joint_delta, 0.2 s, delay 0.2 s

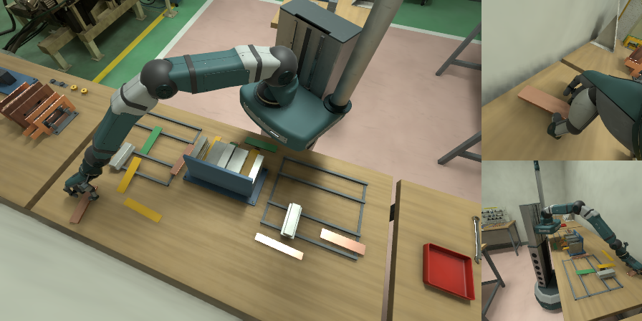R joints 21 75 61 2 39, 777 -246 15, 32 28 -91, 63 -78 -2, 28, tips 16 17 107, 17 77 107, 7 43 74. Torso joints 743. Base. Camera 531 378 842, -32 -38 -87, -76 65 -1

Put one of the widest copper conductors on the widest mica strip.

R500529477493500501t499500500i500500500m500500499 B500500500
